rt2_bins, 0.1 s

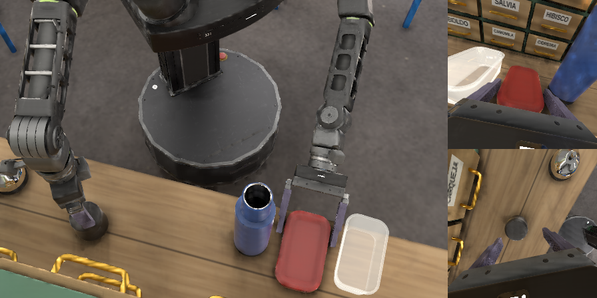R 512 -557 111, 0 1 -100, -99 15 0, 100. L 787 -169 22, 65 -65 -39, -71 -71 0, 106. Camera 984 -482 1024, -41 23 -88, 49 87 -1

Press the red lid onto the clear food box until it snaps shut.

0 128 128 128 128 128 128 23 128 128 128 128 128 128 9
